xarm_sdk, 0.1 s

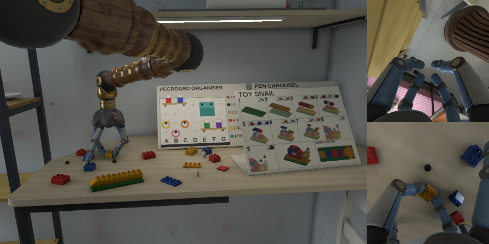R 713 -23 24, -7 1 -100, 10 99 0, 25, tips 0 -23 178, 141 0 162, 0 22 178, -141 0 161. L 387 428 295, 0 0 -100, 0 -100 0, 30, tips 0 25 178, 25 0 178, 0 -25 178, -25 0 178. Camera -227 -487 374, 96 17 -23, 17 -99 -2
right.set_servo_cartesian([712.6, -23.3, 24.1, -180.0, -4.1, 174.2])
right.set_gripper_position(111)
right.move_thumb(0.0, -22.7, 178.3)
right.move_index(141.3, -0.1, 161.6)
right.move_middle(0.0, 22.3, 178.0)
right.move_ring(-141.0, 0.3, 161.4)
left.set_servo_cartesian([386.6, 428.2, 294.5, -179.8, -0.1, -0.3])
left.set_gripper_position(129)
left.move_thumb(0.0, 24.5, 178.5)
left.move_index(24.7, 0.0, 178.3)
left.move_middle(0.0, -24.7, 178.3)
left.move_ring(-24.7, 0.0, 178.4)

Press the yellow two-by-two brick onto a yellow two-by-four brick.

right.set_servo_cartesian([712.0, -24.9, 39.1, -180.0, -4.1, 174.1])
right.set_gripper_position(45)
right.move_thumb(0.0, -1.7, 165.3)
right.move_index(133.3, -0.1, 167.6)
right.move_middle(0.0, -6.7, 159.0)
right.move_ring(-132.9, 0.3, 167.4)
left.set_servo_cartesian([386.5, 428.1, 294.7, -179.9, -0.1, -0.3])
left.set_gripper_position(130)
left.move_index(25.1, 0.0, 178.5)
left.move_middle(0.0, -25.1, 178.5)
left.move_ring(-25.1, 0.0, 178.5)
